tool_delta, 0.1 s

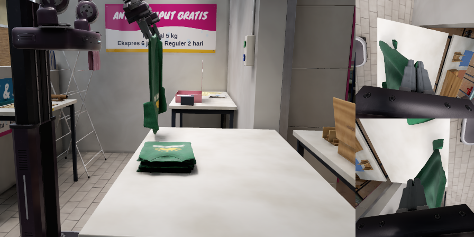R -127 -87 1444, 41 90 14, -91 40 10, 3. L -102 -93 1766, 44 89 9, 90 -43 -9, 6. Base. Camera 400, 0 18 98, 100 -1 0

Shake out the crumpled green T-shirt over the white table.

R500500500500500500498 L500500500500500500497 B500500500
